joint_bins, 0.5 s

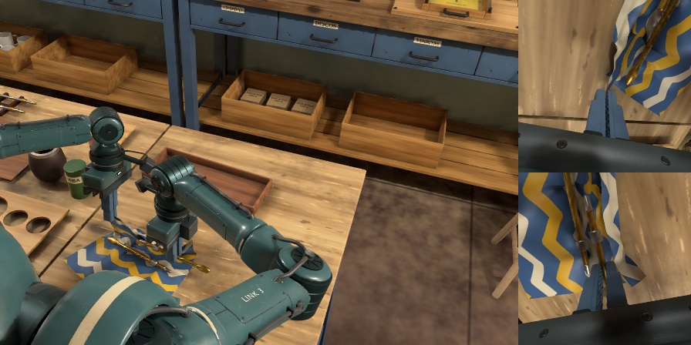R joints 64 23 -77 92 67 -89 -17, 459 -53 34, 1 7 -100, 99 -13 0, 7. L joints 71 22 -79 71 81 -95 -42, 505 122 39, -20 0 -98, -98 -1 20, 2. Torso joints 385. Base. Camera -148 -415 816, 74 23 -63, 33 -94 4

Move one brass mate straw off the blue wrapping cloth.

130 128 129 130 130 126 129 11 128 128 128 128 128 128 128 0 128 128 128 128
